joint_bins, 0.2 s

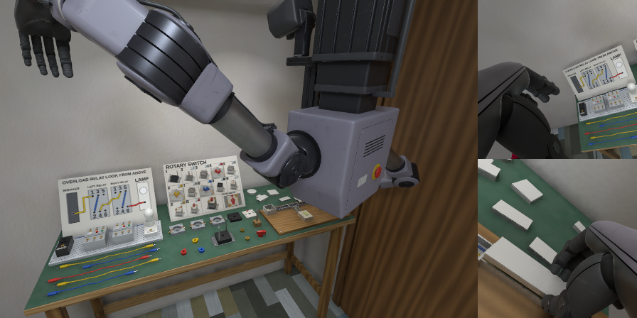R joints -36 48 113 8 -43 54, 342 -476 53, 2 -1 -100, 95 -30 2, 24, tips 14 28 124, 22 67 125, 5 67 125, -12 43 55, -28 40 50. L joints 12 129 59 -45 86 156, 371 564 739, 0 0 -100, -100 0 0, 96, tips 15 12 123, 26 -105 124, 5 -106 125, -16 -106 122, -40 -102 103. Torso joints 697. Base. Camera -294 642 746, 70 -62 -35, -66 -75 1

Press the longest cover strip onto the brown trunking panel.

127 128 128 127 128 129 25 128 128 128 128 128 128 128 128 128 128 128 128 128 128 128 128 128 128 128 128 128 255 128 128 128 128 128 128 128 128 128 128 128 128 128 128 128 128 128 128 128
